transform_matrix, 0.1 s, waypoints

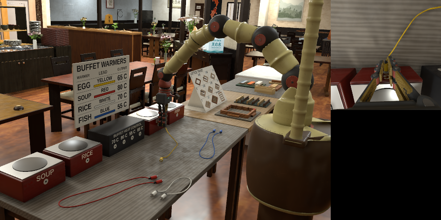R 728 -68 57, -1 0 -100, -5 100 0, 13. Base. Camera -243 1490 674, 50 -82 -28, -84 -54 4
matrix: -0.999 -0.050 -0.007 0.728 -0.050 0.999 0.002 -0.068 0.007 0.002 -1.000 0.057; gripper: 0.013
base: 0.000 0.000 0.000

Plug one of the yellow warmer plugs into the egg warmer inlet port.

matrix: -0.998 -0.060 0.000 0.735 -0.060 0.998 0.002 -0.067 0.000 0.002 -1.000 0.056; gripper: 0.009
base: 0.001 -0.001 0.000
